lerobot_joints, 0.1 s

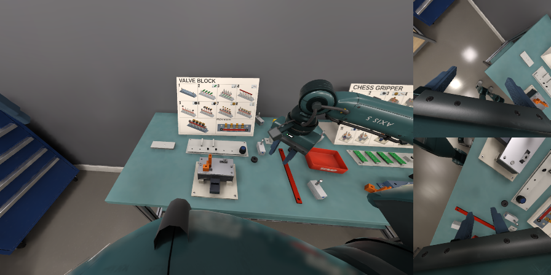R joints 70 75 -68 129 -92 95 114, 340 -296 1034, 0 1 -100, 87 49 1, 39. L joints -2 119 17 110 -69 81 -134, 403 400 1209, 24 8 -97, 34 -94 0, 110. Torso joints 464. Base. Head -10 45. Camera 109 -14 1394, 70 -12 -71, -17 -98 0
{"right_j1.pos": 70.4, "right_j2.pos": 75.3, "right_j3.pos": -67.6, "right_j4.pos": 129.5, "right_j5.pos": -91.6, "right_j6.pos": 95.2, "right_j7.pos": 113.8, "right_grip.pos": 35, "left_j1.pos": -2.5, "left_j2.pos": 118.6, "left_j3.pos": 16.7, "left_j4.pos": 110.5, "left_j5.pos": -69.1, "left_j6.pos": 81.2, "left_j7.pos": -133.6, "left_grip.pos": 100, "t1.pos": 463.6, "forward.pos": 0.0, "left.pos": 0.0, "turn_left.pos": 0.0, "pan.pos": -10.1, "tilt.pos": 45.0}

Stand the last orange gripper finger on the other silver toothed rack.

{"right_j1.pos": 68.0, "right_j2.pos": 86.2, "right_j3.pos": -66.8, "right_j4.pos": 128.6, "right_j5.pos": -90.6, "right_j6.pos": 91.7, "right_j7.pos": 114.9, "right_grip.pos": 35, "left_j1.pos": -2.4, "left_j2.pos": 118.6, "left_j3.pos": 16.7, "left_j4.pos": 110.5, "left_j5.pos": -69.1, "left_j6.pos": 81.2, "left_j7.pos": -133.6, "left_grip.pos": 100, "t1.pos": 463.6, "forward.pos": 0.0, "left.pos": 0.0, "turn_left.pos": 0.0, "pan.pos": -10.0, "tilt.pos": 45.0}
